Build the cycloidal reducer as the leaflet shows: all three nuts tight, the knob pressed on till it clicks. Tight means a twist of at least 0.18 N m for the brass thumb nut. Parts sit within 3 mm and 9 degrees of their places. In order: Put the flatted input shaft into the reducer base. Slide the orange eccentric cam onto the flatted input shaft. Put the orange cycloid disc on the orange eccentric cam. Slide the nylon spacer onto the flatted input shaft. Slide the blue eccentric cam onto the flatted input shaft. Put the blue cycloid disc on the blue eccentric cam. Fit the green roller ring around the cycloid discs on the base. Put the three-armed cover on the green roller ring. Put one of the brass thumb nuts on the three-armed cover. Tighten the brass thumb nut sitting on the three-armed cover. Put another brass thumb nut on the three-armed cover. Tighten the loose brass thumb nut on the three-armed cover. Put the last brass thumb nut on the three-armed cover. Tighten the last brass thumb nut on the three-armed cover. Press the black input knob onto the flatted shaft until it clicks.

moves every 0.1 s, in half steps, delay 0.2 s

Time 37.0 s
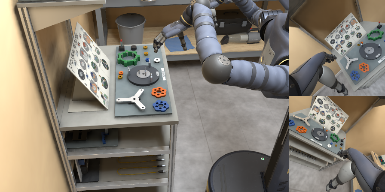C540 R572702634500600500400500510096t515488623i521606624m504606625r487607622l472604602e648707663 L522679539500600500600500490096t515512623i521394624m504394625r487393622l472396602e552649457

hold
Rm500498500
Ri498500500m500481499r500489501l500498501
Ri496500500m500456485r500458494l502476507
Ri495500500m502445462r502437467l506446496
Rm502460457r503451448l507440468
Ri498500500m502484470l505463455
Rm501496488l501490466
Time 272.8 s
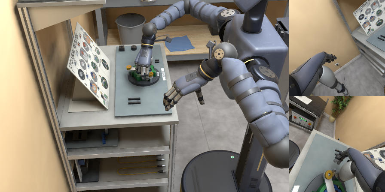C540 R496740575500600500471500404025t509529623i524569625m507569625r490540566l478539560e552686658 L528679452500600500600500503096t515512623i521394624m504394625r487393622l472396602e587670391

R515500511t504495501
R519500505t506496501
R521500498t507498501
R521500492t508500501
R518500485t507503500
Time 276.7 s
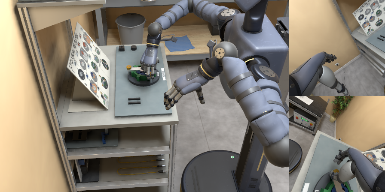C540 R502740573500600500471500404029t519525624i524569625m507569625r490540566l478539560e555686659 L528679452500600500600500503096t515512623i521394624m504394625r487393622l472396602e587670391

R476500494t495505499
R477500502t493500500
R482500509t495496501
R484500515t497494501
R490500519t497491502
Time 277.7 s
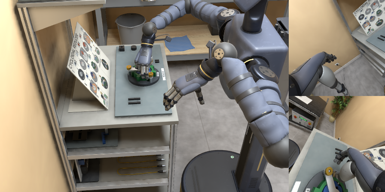C540 R496740576499600500471500404027t510527623i524569625m507569625r490540566l478539560e554686659 L528679452500600500600500503096t515512623i521394624m504394625r487393622l472396602e587670391

R523502500t505496501
R521502492t502502500
R514500486t501506499
R508500482
R503500480t500506499e488494496
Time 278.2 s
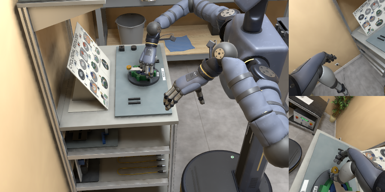C540 R502740576500600500471500404035t515519625i524569625m507569625r490540566l478539560e557686660 L528679452500600500600500503096t515512623i521394624m504394625r487393622l472396602e587670391

R496500478t500508499e482496492
R488498479t499510499
R480498482t498511499
R475498490t495512498
R472500500t493509498
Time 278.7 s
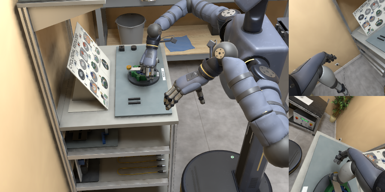C540 R501740571501600500471500404032t521522625i524569625m507569625r490540566l478539560e552686658 L529679452500600500600500503096t515512623i521394624m504394625r487393622l472396602e587670391

R471500509t489507499
R475498518t488501500
R487500522t492496501
R496500523t495492501
R505500519t498492501
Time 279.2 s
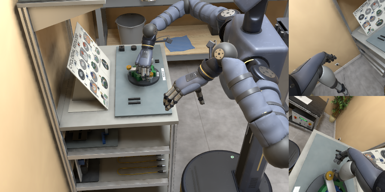C540 R496740573500600500471500404021t511533623i524569625m507569625r490540566l478539560e551686657 L528679452500600500600500503096t515512623i521394624m504394625r487393622l472396602e587670391

R511500517t501492501
R519502516t503493501
R525506520t505495501
R522506517t506497501
R512502508t504500501
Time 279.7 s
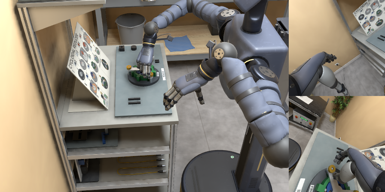C540 R500741579500600500471500404031t512523624i524569625m507569625r490540566l478539560e557685660 L528679452500600500600500503096t515512623i521394624m504394625r487393622l472396602e587670391

Rt502502500
hold
hold
hold
hold
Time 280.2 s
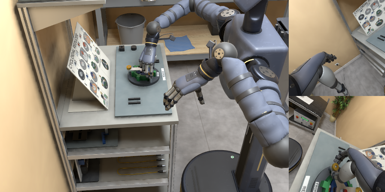C540 R500741579500600500471500404030t515524624i524569625m507569625r490540566l478539560e558685661 L528679452500600500600500503096t515512623i521394624m504394625r487393622l472396602e587670391

hold
hold
R496496491
R495492482
R504494481
R511498485
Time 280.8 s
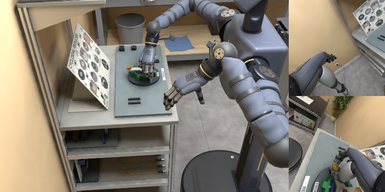C540 R500740578500600500471500404031t515523625i524569625m507569625r490540566l478539560e557685660 L528679452500600500600500503096t515512623i521394624m504394625r487393622l472396602e587670391

R512498482
R508498477t502506499
R501500476t503508499
R493500477t502511499
R486500480t500512499
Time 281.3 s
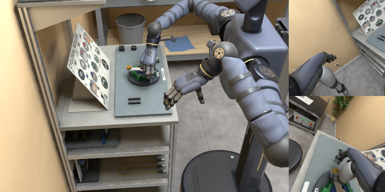C540 R502740574500600500471500404037t515517625i524569625m507569625r490540566l478539560e555686659 L528679452500600500600500503096t515512623i521394624m504394625r487393622l472396602e587670391

R478500487t497513498
R475500497t494509498
R472500506t491507498
R475500514t490501500
R483500517t493496501
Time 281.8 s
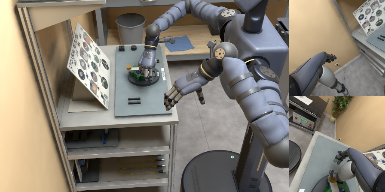C540 R499740571500600500471500404022t520532623i524569625m507569625r490540566l478539560e551687657 L528679452500600500600500503096t515512623i521394624m504394625r487393622l472396602e587670391

R486500525t495493501
R489500528t499493501
R504500528t503494501
R518502525t504496501
R530504516
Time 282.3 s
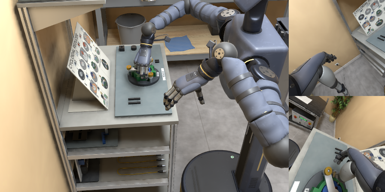C540 R495740577500600500471500404028t512526624i524569625m507569625r490540566l478539560e553686658 L528679452500600500600500503096t515512623i521394624m504394625r487393622l472396602e587670391

R533504507
R522504502
R508502499
hold
hold
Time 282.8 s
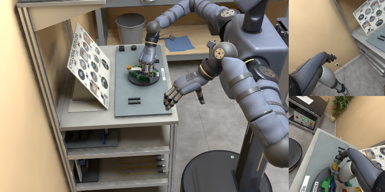C540 R501741580500600500471500404030t515524624i524569625m507569625r490540566l478539560e559686661 L528679452500600500600500503096t515512623i521394624m504394625r487393622l472396602e587670391

hold
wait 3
Rt500506500i500496500m500495500
hold
Ri500496500m500495500
Rt501500500i500496500m500499500
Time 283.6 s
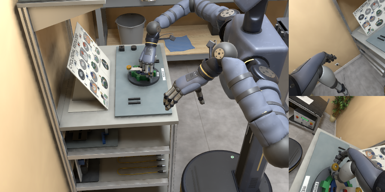C540 R501741579500600500471500404025t515527624i524567625m507567626r490540566l478539560e558686661 L528679452500600500600500503096t515512623i521394624m504394625r487393622l472396602e587670391

Ri500495500
Rt501508498i499497499m499495498r500500499
Rt502522493i498492497m499489495r500500497l501500498
R501500502t502527490i498489496m499487494
Rr500500497l501500497
Rm500487495r500500497
Rt501524491l500500498
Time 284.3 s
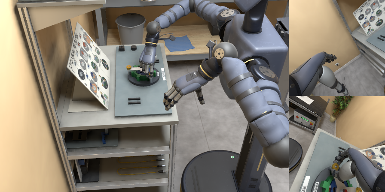C540 R501741579500600500471500404018t516531624i524563625m506564625r491540564l479539558e558686661 L528679452500600500600500503096t515512623i521394624m504394625r487393622l472396602e587670391

Rr500500497l500500498
hold
R500500500500508500500r500500497l500501498
R500500500500524500500
R500500500500536500500r499501498l500501498e514486508
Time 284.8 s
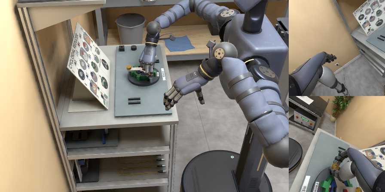C540 R501741579500600500469500405018t516531624i524563625m507564625r491540559l479540554e559686661 L528679452500600500600500503096t515512623i521394624m504394625r487393622l472396602e587670391

R500500500500538500500
R500500500500538500500
R500500500500538500500r500501499l500501499
R500500500500538500500
R500500500500538500500
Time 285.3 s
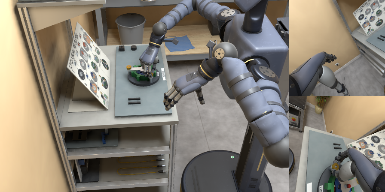C540 R501741579500600500437500422018t515531624i524563625m507565625r490541557l478541552e562684663 L528679452500600500600500503096t515512623i521394624m504394625r487393622l472396602e587670391

R500500500500538500500r500501499l500500499
R500500500500540500500
R500498500500540500500
R500498500500538500500t505525491i498489496m499485494r500501500
R500500500500538500500
